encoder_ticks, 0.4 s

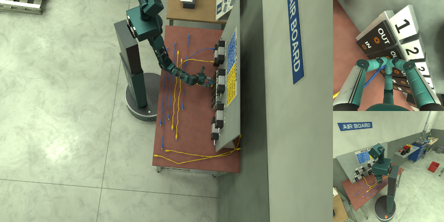R joints 66 15 93 50 -99 15, 423 -382 119, 77 -41 -49, -19 -88 44, 0, tips 0 -11 151, 1 1 148, -10 6 152. Torso joints 719. Base. Camera -346 -1001 2122, 15 26 -95, 90 -43 3
2803,2219,3109,2612,924,2218,0,0,-11,151,1,1,148,-10,6,152,719,0,0,2048

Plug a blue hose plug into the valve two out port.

2800,2227,3099,2611,928,2217,0,0,-3,147,-4,-2,145,1,-2,145,718,0,0,2048
